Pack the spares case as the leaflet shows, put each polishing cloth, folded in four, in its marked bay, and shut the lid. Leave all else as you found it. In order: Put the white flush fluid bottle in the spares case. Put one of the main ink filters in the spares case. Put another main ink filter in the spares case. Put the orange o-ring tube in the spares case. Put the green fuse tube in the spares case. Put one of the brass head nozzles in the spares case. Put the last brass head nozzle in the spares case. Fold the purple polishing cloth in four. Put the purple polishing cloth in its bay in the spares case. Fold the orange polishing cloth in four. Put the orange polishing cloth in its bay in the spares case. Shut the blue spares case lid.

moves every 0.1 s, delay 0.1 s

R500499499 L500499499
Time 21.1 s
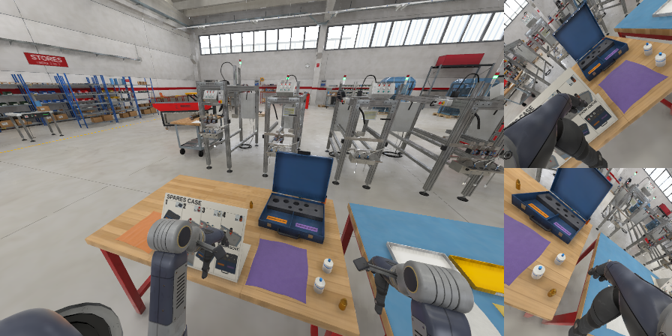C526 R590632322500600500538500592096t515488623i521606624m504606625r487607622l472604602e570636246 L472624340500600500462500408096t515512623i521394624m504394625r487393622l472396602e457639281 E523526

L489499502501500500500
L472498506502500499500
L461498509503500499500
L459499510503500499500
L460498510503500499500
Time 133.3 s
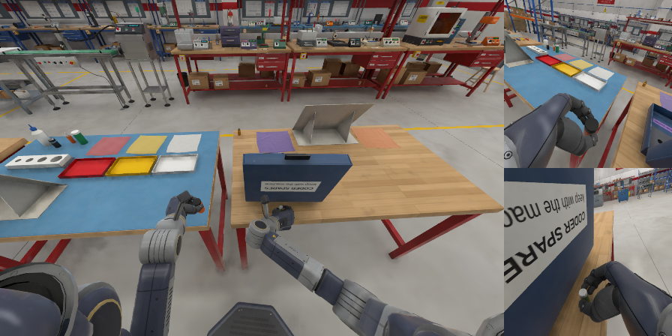C545 R533664348499567574600500502015t515532624i524561625m506561625r490540566l478539560e566631261 L453627332541571558582499443022t515471624i523434625m506434625r490457556l478458551e456630218 E505545

Rt500501500i499500500m500499500
Rt501507498i499497499m500498498r500500499l501500499
Rt501514496i499494498m499495497r500500497l501500497
Rt502517494i499492497m499493496
Rt501515495r500500497l501500497
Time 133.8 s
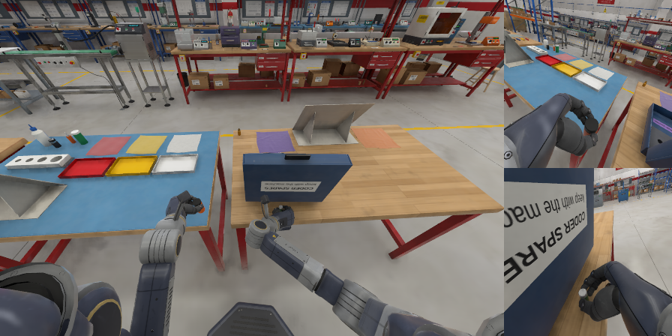C545 R533664348499567574600500502011t515533624i524560625m506558625r490540565l479539559e566631261 L453627332541571558582499443022t515471624i523434625m506434625r490457556l478458551e456630218 E505545

Rt501516495i498490497m500492497r500500497l501500497
Rr500500497
Rr500500497l500500498
R500498499r500500497l500500498
R500496499
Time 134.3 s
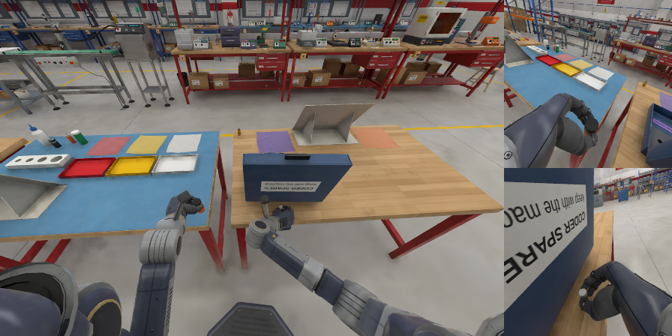C545 R533663349499567574600500502010t515534624i523559626m506558625r491540560l479539554e566631261 L453627332541571558582499443022t515471624i523434625m506434625r490457556l478458551e456630218 E505545

R500495498r499501498l500501498
R500494497
R500493496
R500491495r500501499l500501499
R500490495
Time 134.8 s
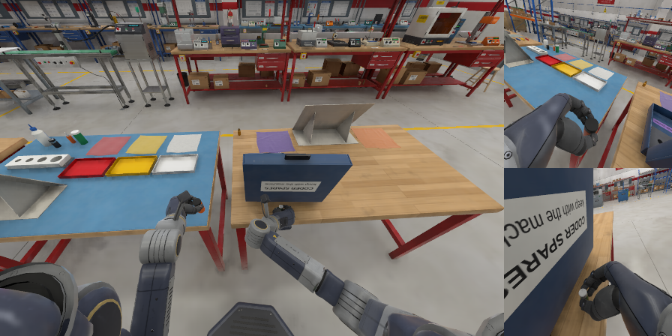C545 R533661348499567574600500502010t514534624i523559626m506558625r490541557l479540552e566631261 L453627332541571558582499443022t515471624i523434625m506434625r490457556l478458551e456630218 E505545

R500489494
R500489494t502516495r500501499l500501499
R500490495
R500494497
hold
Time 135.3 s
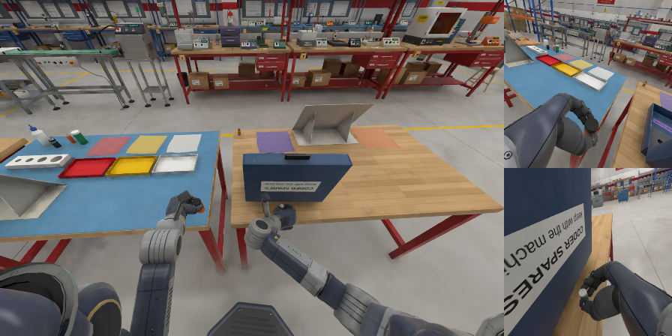C545 R533655345499567574600500502010t514534624i523559626m506558625r490542556l478542551e566632259 L453627332541571558582499443022t515471624i523434625m506434625r490457556l478458551e456630218 E505545

R500499499501500500500
hold
hold
R501492491
R501484484
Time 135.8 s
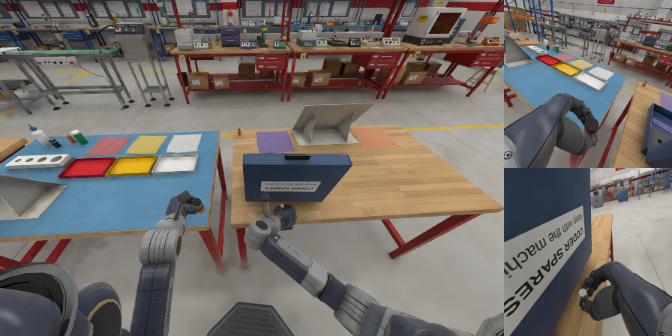C545 R533655345499567574600500502010t514534624i523559626m506557625r490542556l478542551e566632259 L453627332541571558582499443022t515471624i523434625m506434625r490457556l478458551e455630218 E505545

R502482481
R504483482
R506483483e501503486
R509484485500499499500
R515485487499496499500
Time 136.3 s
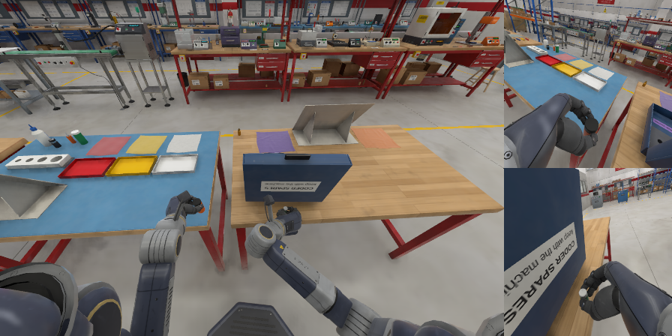C545 R535646336499567574600500502010t514534624i523559626m506557625r490542556l478542551e566634251 L453627332541571558582499443022t515471624i523434625m506434625r490457556l478458551e456630218 E505545

R519485488498492500500
R524484489498490500500e449499426
R529482490498490499500e451491440
R532485490498489498500e465489459
R533485492498489499500e477491474
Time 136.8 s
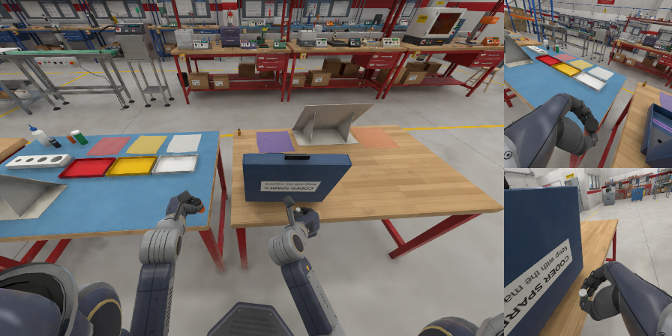C545 R546638330488570570599500517010t514534624i523559626m506557625r490542556l478542551e549634222 L453627332541571558582500443022t515471624i523434625m506434625r490457556l478458551e456630218 E505545

R532485491498490499500
R532483489498490499500
R531484488498489499500
R530485489498489499500
R520490493499493499500
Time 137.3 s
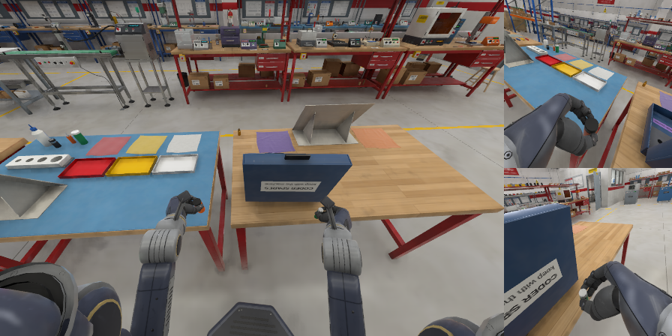C545 R563629325475573563593500536010t514534624i523559626m506557625r490542556l478542551e540631214 L453627332541571558582499443022t515471624i523434625m506434625r490457556l478458551e455630218 E505545

R507496497t503516494m499494497r500501500
hold
hold
hold
hold
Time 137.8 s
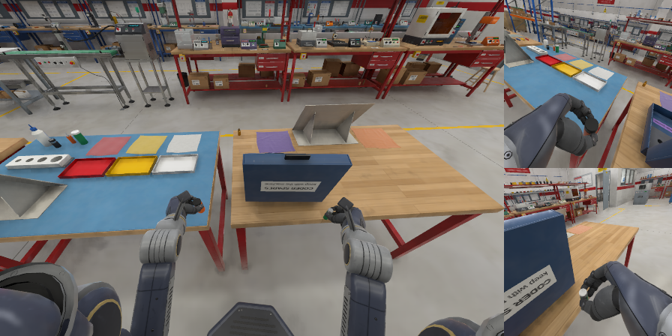C545 R568627323472574561591499542009t515534624i523560626m506557625r490543556l478542550e540631216 L453627332541571558582499443022t515471624i523434625m506434625r490457556l478458551e455630218 E505545

B501497498
B502490495
B503482491
B505474486
B507466481
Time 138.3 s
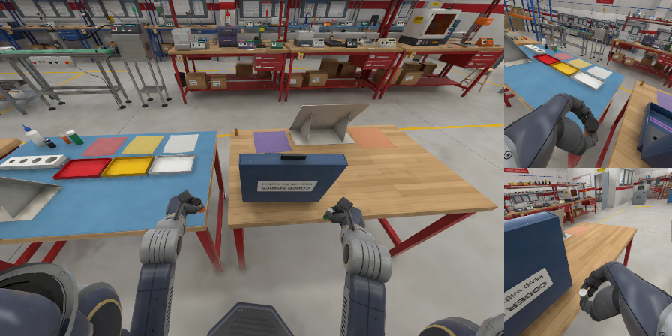C545 R569626323473574561591499542009t515534624i523560626m506557625r490543556l478542550e542631216 L453628332541571558582499443022t515471624i523434625m506434625r490457556l478458551e457630218 E505545

B508459478
B508453475
Lt502481494 B509448471
B510443468
B511439467
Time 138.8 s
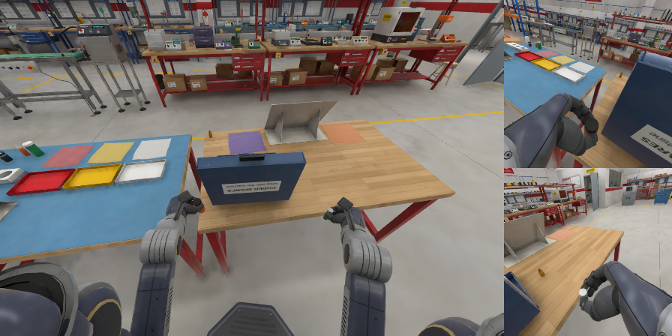C545 R569627323472574561591499542009t515534624i523560626m506557625r490543556l478542550e541631215 L453628332541571558582499443022t515471624i523434625m506434625r490457556l478458551e456630218 E505545

B511435465
B511433463
Rt503515495i498489496 B512432463
B512432463
B511432463
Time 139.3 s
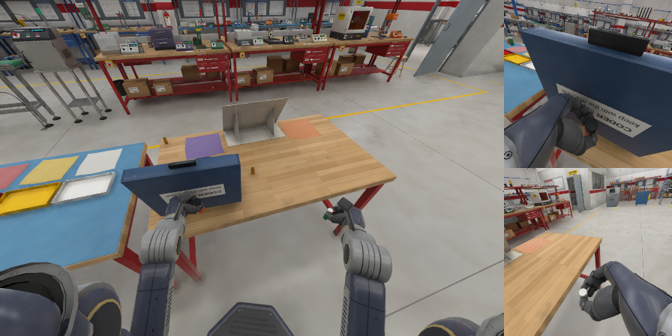C545 R568627323472574561591499542009t515534624i523560626m506557625r490543556l478542550e540631215 L453627332541571558582499443022t515471624i523434625m506434625r490457556l478458551e455630218 E505545

B511434464
B511437466
B510441468
B510445470
B509451473
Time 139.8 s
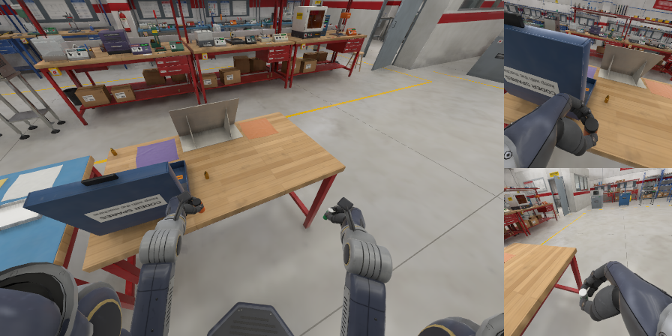C545 R568627323472574561591500542009t515534624i523560626m505557625r490543556l478542550e540631215 L452627332540571558582500443022t515471624i523434625m506434625r490457556l478458551e455630218 E505545

B508457476
B507463480
B506470484
B504479488
B502487492
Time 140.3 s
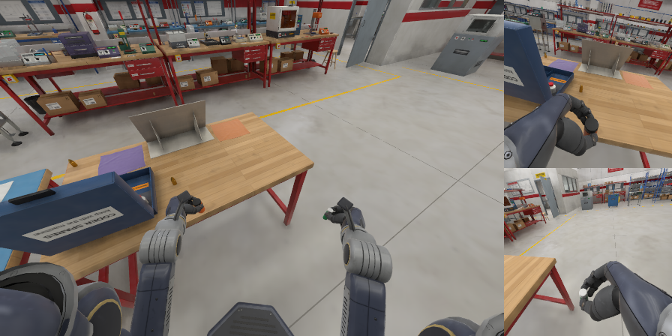C545 R568627323472574561591500542009t515534624i523560626m505557625r490543556l478542550e539631215 L452627332540571558582500443022t515471624i523434625m506434625r490457556l478458551e454630218 E505545

B501494497
B502497500
B506494499
B510489498
B514484497
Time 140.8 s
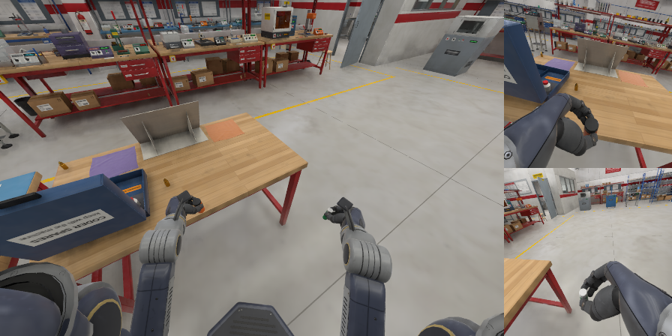C545 R569626323472574561591499542009t515534624i523560626m505557625r490543556l478542550e542631216 L453627332541570558582499443022t515471624i523434625m506434625r490457556l478458551e457630219 E505545

Rt502515495m500495498 B519479496
B523474495
B526470495
B529467494
B532463493
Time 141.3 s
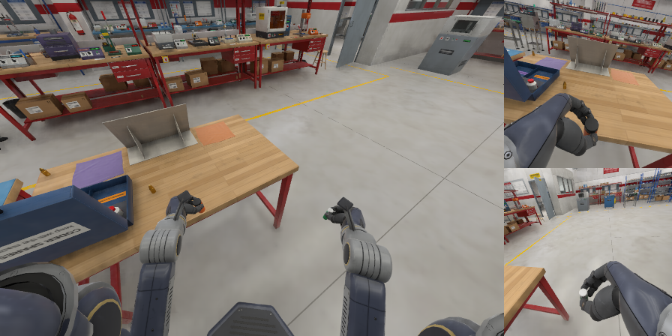C545 R568627323472574561591499542009t514534624i523560626m506557625r490543556l478542550e541631216 L453627332541571558582499443022t515471624i523434625m506434625r490457556l478458551e456630218 E505545

B535459492
B538456492
B541453491
B543451491
B544449490
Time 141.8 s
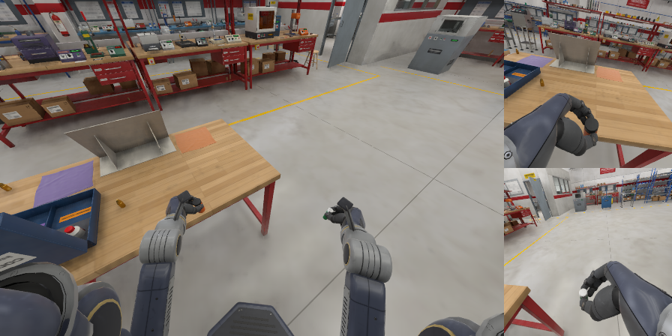C545 R568627323472574561591499542009t514534624i523560626m506557625r490543556l478542550e541631216 L453627332541571558582499443022t515471624i523434625m506434625r490457556l478458551e456630219 E505545

B545448490
B546447490
B547446490
B547446490
B547446490
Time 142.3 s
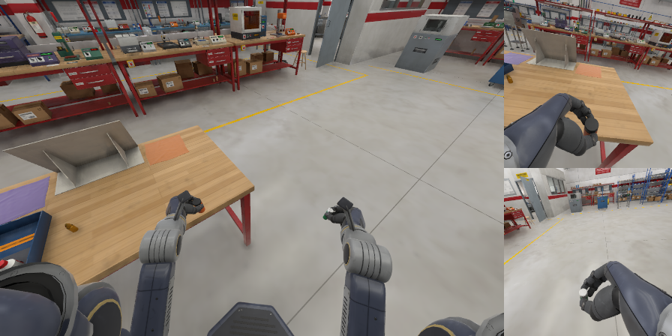C545 R568627323472574561591499542009t514534624i523560626m506557625r490543556l478542550e541631216 L453627332541571558582499443022t515471624i523434625m506434625r490457556l478458551e456630218 E505545

B546447490
B545448490
B544450490
B542452491
B540455492
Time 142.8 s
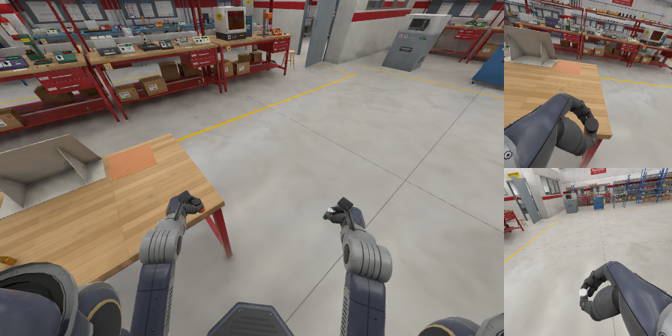C545 R568627323472574561591499542009t514534624i523560626m506557625r490543556l478542550e540631215 L452627332541571558582500443022t515471624i523434625m506434625r490457556l478458551e455630218 E505545

B537457492
B535460492
B532464493
B528468494
B524472495
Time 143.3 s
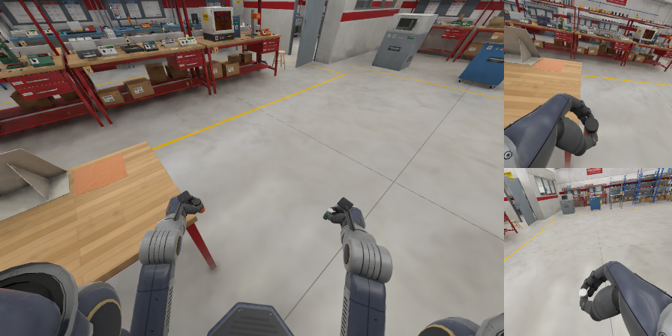C545 R568627323472574561591500542009t514534624i523560626m506557625r490543556l478542550e540631215 L452627332540571558582500443022t515471624i523434625m506434625r490457556l478458551e455630218 E505545

B521476496
Rt502514495i498488495 B517481496
B513486497
B508490498
B504495499
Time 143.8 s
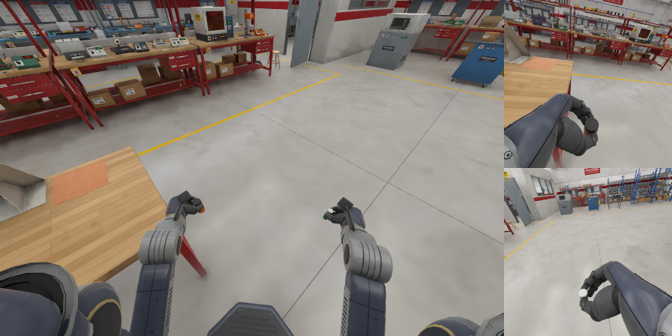C545 R568627323472574561591500542009t514534624i523559625m506557625r490543556l478542550e539631215 L452627331540571558582500443022t515471624i523434625m506434625r490457556l478458551e455630217 E505545

B503498501
B506498503
B511496506
B517494510
B522491513
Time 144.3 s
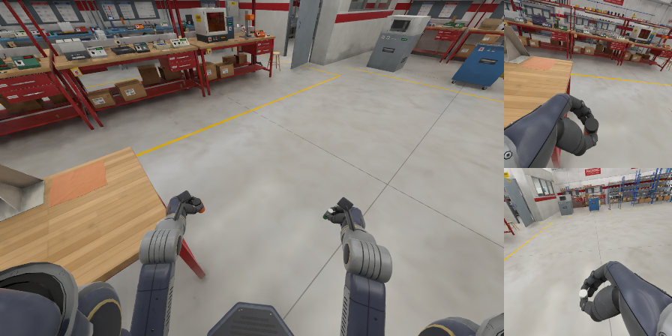C545 R568626323472574561591499542009t514533624i523558625m506557625r490543556l478542550e541631217 L453627332541570558582500443022t515471624i523434625m506434625r490457556l478458551e456630219 E505545

B528489516
B533487519
B538486521
B542484524
B547482526
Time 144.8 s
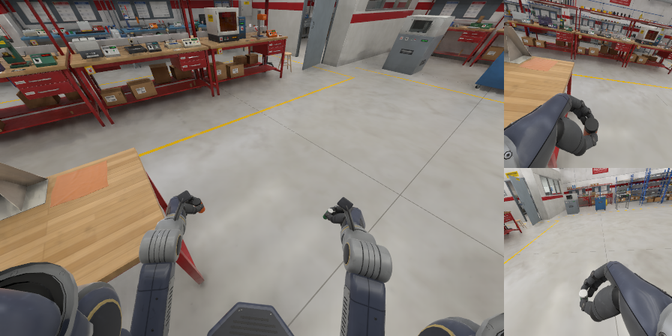C545 R568627323472574561591499542009t513533624i523558625m506557625r490543556l478542550e540631216 L453627332541571558582500443022t515471624i523434625m506434625r490457556l478458551e456630219 E505545

Lt503481494 B551481529
B554480531
B557479532
B560478534
B563477535
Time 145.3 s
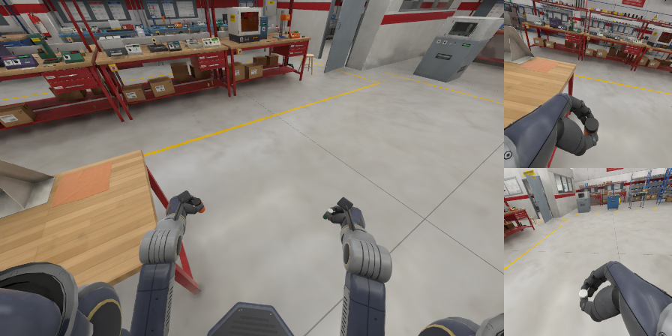C545 R568627323472574561591499542009t513533624i523558625m506557625r490543556l478542550e540631216 L453627332541571558582500443022t516471624i523434625m506435625r490457556l478458551e455630219 E505545

B565476536
Rt504516495i499490496 B566476537
B567476538
B568475538
B568475538
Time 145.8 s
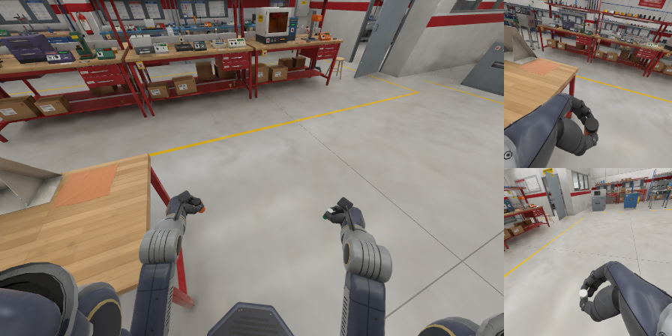C545 R568627323472574561591499542009t514533624i523558625m506557625r490543556l478542550e540631216 L452627332541571558582500443022t516471624i523434625m506435625r490457556l478458551e455630218 E505545

B567476538
B566476538
B565476537
B563477535
B561478534
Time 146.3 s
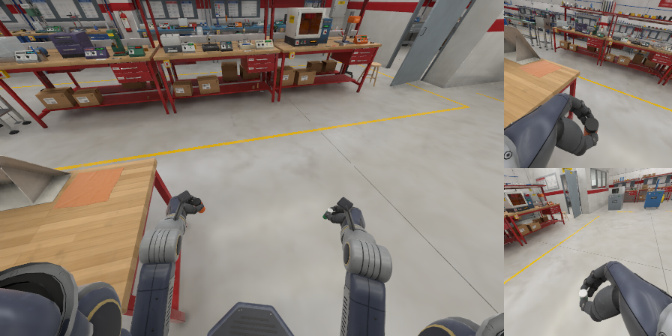C545 R568627323472574561591499542009t514533624i524558625m506557625r490543556l478542550e540631216 L452627332541571558582500443022t516471624i523434625m506435625r490457556l478458551e455630218 E505545

B558479532
B554480531
B550481529
B547482526
B543484524
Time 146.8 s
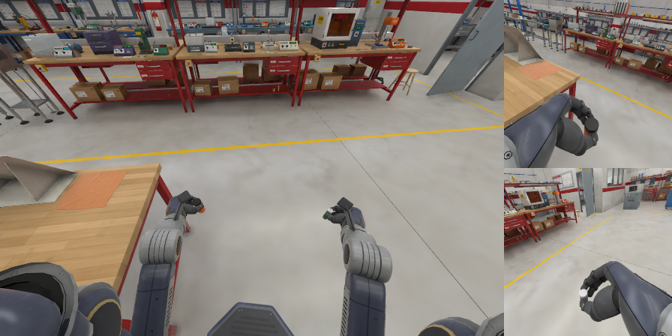C545 R568627323472574561591499542009t514533624i524558625m506557625r490543556l478542550e540631215 L452627331541571558582499443022t516471624i523434625m506435625r490457556l478458551e455630217 E505545

B538485522
B533487519
B528489516
B523491513
Lt501481494i499510498 B517493509
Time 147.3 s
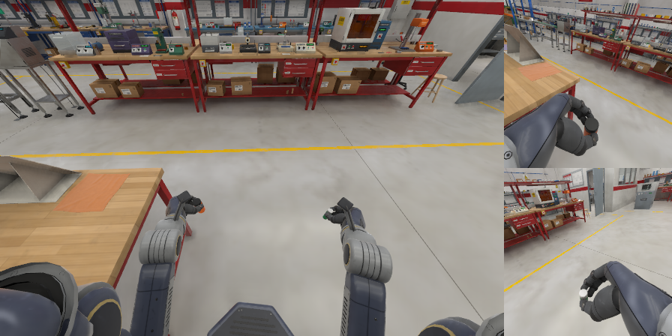C545 R568627322472574561591500542009t514533624i524558625m506557625r490543556l478542550e540631215 L452627331541571558582500443022t516471624i523434625m506435625r490457556l478458551e455630217 E505545

B511496506
B506498504
B503499502
B505499503
B511497506
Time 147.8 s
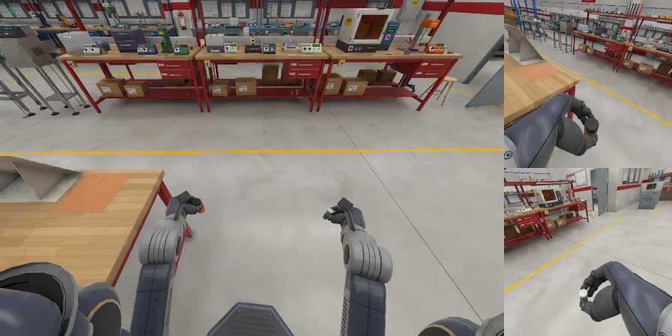C545 R568627323472574561591499542009t514533624i524558625m506557625r490543556l478542550e540631215 L453627331541571558582500443022t515471624i524434626m506435625r490457556l478458551e455630218 E505545

B518496510
B525494514
B530493517
B535492520
B540492523
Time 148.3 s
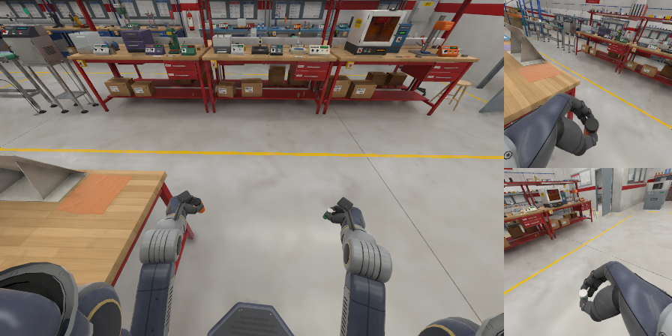C545 R568627323472574561591499542009t514533624i524558625m506557625r490543556l478542550e540631216 L453627332541571558582500443022t515471624i524434626m506435625r490457556l478458551e456630219 E505545

B545490526
B549489528
B553489531
B557489533
B560488534
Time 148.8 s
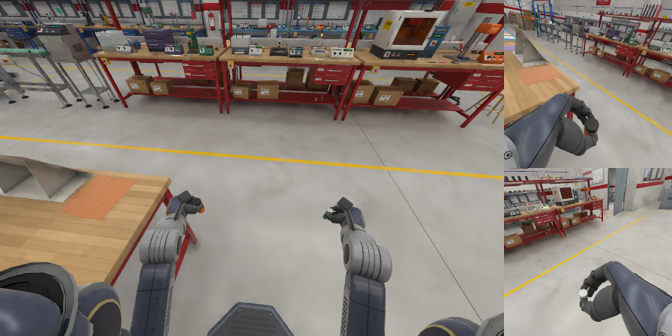C545 R568627323472574561591499542009t514533624i524558625m506557625r490543556l478542550e540631216 L452627332541571558582500443022t515471624i524434626m506435625r490457556l478458551e455630219 E505545

B562487535
B564486537
Rt505516495i498489496 B565486538
B566487538
B567487538
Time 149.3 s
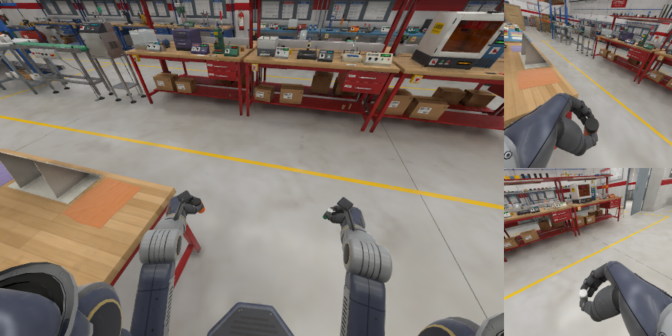C545 R568627323472574561591499542009t514533624i524558625m506557625r490543556l478542550e540631216 L452627332541571558582500443022t515471624i524434626m506435625r490457556l478458551e455630218 E505545

B566486538
B565486538
B564487537
B562488535
B559488533
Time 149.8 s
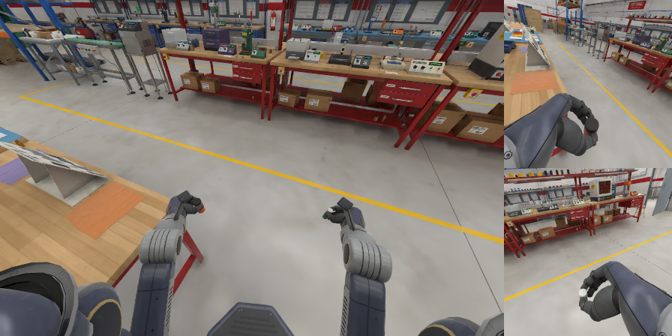C545 R568627323472574561591499542009t515533624i524559625m506557625r490543556l478542550e540631216 L452627332541571558582500443022t515471624i524434626m506435625r490457556l478458551e455630218 E505545

B555488532
B552489530
B548490528
Rt502516495 B544490525
B539491522
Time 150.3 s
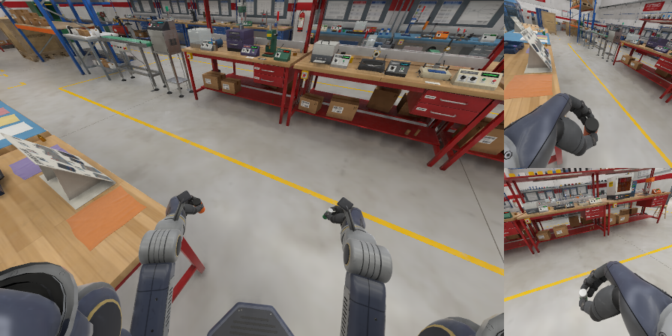C545 R568627323472574561591499542009t515533624i524559625m506557625r490543556l478542550e540631215 L452627332541571558582500443022t515471624i524434626m506435625r490457556l478458551e455630218 E505545

B533493519
B528494516
B522495513
B516496510
B510498506
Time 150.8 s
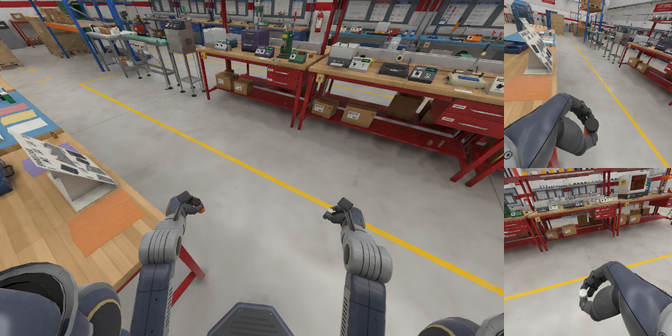C545 R568627322472574561591499542009t515534624i524559625m506557625r490543556l478542550e540631215 L452627331541571558582499443022t515471624i524434626m506435625r490457556l478458551e455630217 E505545

B505499503
hold
hold
hold
Li498511496
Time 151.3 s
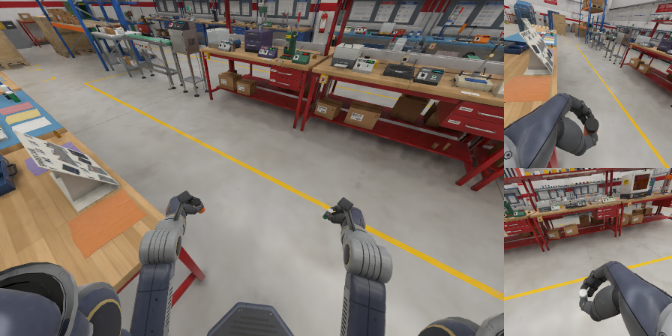C545 R568627323472574561591499542009t515534624i524559625m506557625r490543556l478542550e540631216 L453627332541571558582500443022t515471624i524434626m506435625r490457556l478458551e456630218 E505545

hold
hold
hold
hold
B502499502
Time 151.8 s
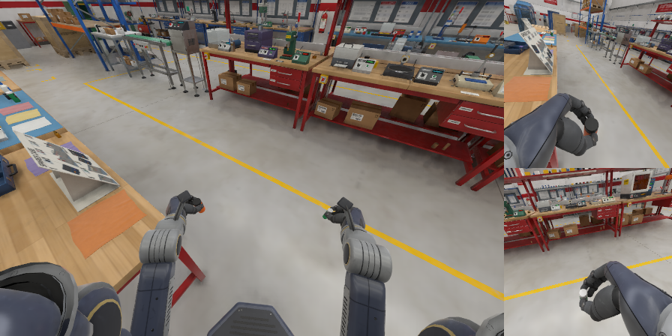C545 R568627323472574561591499542009t515534624i524559625m506557625r490543556l478542550e540631216 L453627332541571558582500443022t515471624i523434625m506435625r490457556l478458551e455630218 E505545

B507498505
B513497508
B519495512
B524493516
B529492519
